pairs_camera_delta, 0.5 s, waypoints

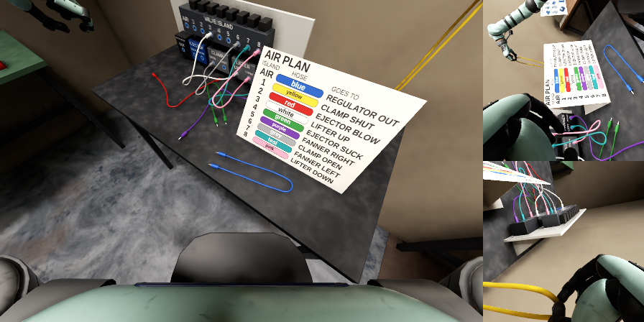R 485 -332 318, 27 3 96, -82 -53 24, 0, tips 14 31 91, 16 44 92, 5 38 53. L -289 -230 286, 1 9 100, -100 0 1, 12, tips 14 -22 90, 14 -57 91, 6 -36 62. Base. Head 0 52. Camera 502, 0 -51 -86

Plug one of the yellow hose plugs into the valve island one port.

R: position x=+0 y=-3 z=-1 rotation rx=-0.6 ry=-0.3 rz=+0.3 grip=+1 thumb thumb_x=+1 thumb_y=+9 thumb_z=-5 index index_x=+2 index_y=-9 index_z=-6 middle middle_x=+0 middle_y=+0 middle_z=+0 | L: position x=+0 y=-3 z=-1 rotation rx=-0.2 ry=+0.0 rz=-0.1 grip=+1 thumb thumb_x=+0 thumb_y=+0 thumb_z=+0 index index_x=+0 index_y=+0 index_z=+0 middle middle_x=+0 middle_y=+0 middle_z=+0 | base forward=+0 left=-1 turn_left=+0.1
